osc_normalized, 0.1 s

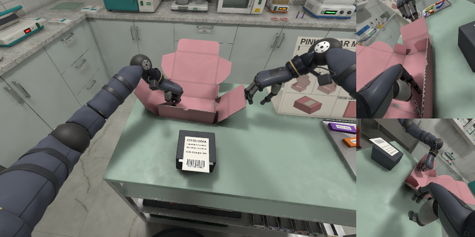R 569 -293 975, 1 5 -100, 17 98 5, 28, tips 16 25 124, 23 68 125, 6 69 125, -10 40 66, -22 39 59. L 612 17 898, -13 -3 -99, -33 95 2, 0, tips 4 -52 118, 20 -32 116, 6 -45 63, -11 -43 55, -22 -42 51. Base. Head 0 49. Camera 128 0 1380, 66 0 -75, 0 -100 0

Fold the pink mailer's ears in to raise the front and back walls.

[0.048, 0.020, 0.121, 0.001, -0.017, -0.002, 0.62, -0.017, -0.131, 0.049, 0.006, 0.067, 0.022, 0.000, 0.058, 0.030, 0.000, 0.000, 0.011, 0.000, -0.006, 0.013, 0.000, 0.000, 0.000, 0.000, 0.000, 0.000, 1.00, 0.000, 0.000, 0.000, 0.000, 0.000, 0.000, 0.000, 0.000, 0.000, 0.000, 0.000, 0.000, 0.000, 0.000, 0.000, 0.000, 0.000, 0.000, 0.000, 0.000]
